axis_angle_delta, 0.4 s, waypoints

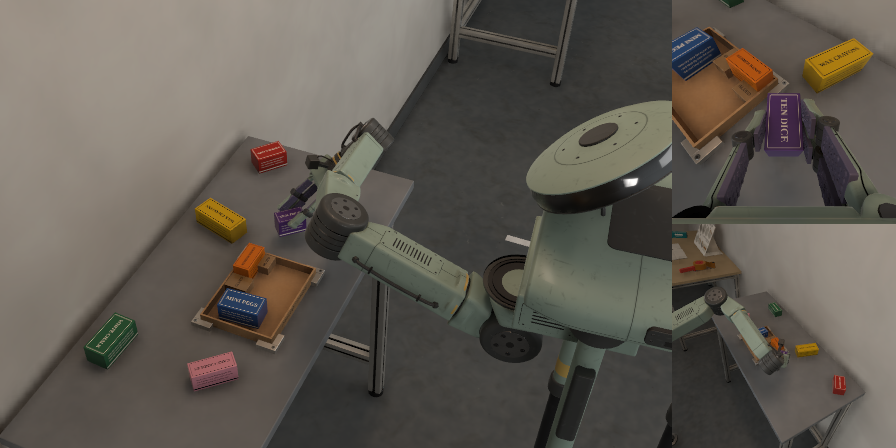R 746 -257 83, 60 46 -66, 61 -79 0, 36. Camera 203 1093 1404, 23 -70 -68, -95 -31 0

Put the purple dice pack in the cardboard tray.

position: 0.1 3.4 2.2; rotation: 0.01 -0.01 -1.00 9.8; gripper: 2.8
